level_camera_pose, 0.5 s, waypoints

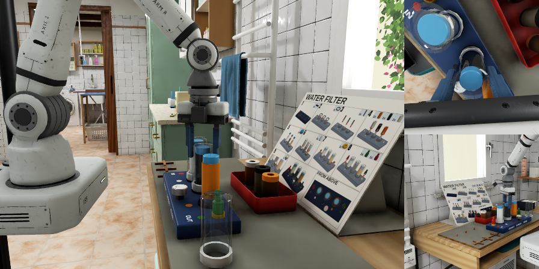R 2 174 716, 0 100 0, 96 0 -28, 51. Base. Camera 309, 0 18 98, 100 0 0
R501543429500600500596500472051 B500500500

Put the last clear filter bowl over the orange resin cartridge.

R501543429500600500596500471063
